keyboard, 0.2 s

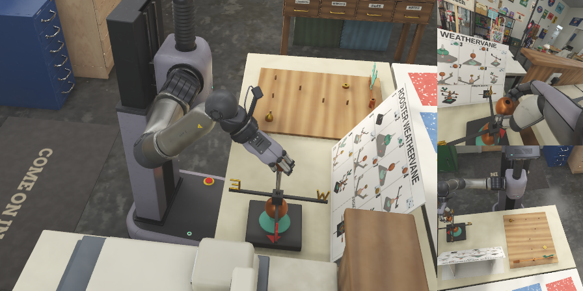R 135 762 774, 37 88 29, 62 0 -79, 32, tips 12 17 104, 20 61 105, 5 61 105, -9 37 47. Base. Camera 1799, -1 67 74, 100 1 0

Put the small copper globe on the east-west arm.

> f13 x15
